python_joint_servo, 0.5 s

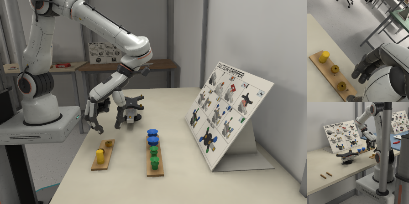R joints 23 17 104 -57 107 111, 417 -257 929, 1 2 -100, -95 -32 -1, 40, tips 22 36 176, 34 98 178, 9 97 177, -14 57 93, -30 56 84. Torso joints 455. Base. Camera 559 -977 1253, 3 95 -31, 100 -4 -2
arm.servo_j([0.394, 0.302, 1.813, -0.990, 1.868, 1.935])
arm.gripper.move(0.040)
arm.move_thumb(0.022, 0.036, 0.176)
arm.move_index(0.034, 0.098, 0.178)
arm.move_middle(0.009, 0.097, 0.177)
arm.move_ring(-0.014, 0.057, 0.093)
arm.move_little(-0.030, 0.056, 0.084)
torso.move(0.455)
base.move(0.000, 0.000, 0.000)

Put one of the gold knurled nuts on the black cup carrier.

arm.servo_j([0.409, 0.308, 1.826, -1.006, 1.830, 1.946])
arm.gripper.move(0.038)
arm.move_thumb(0.022, 0.037, 0.176)
arm.move_index(0.034, 0.097, 0.178)
arm.move_middle(0.009, 0.096, 0.178)
arm.move_ring(-0.014, 0.057, 0.094)
arm.move_little(-0.030, 0.056, 0.085)
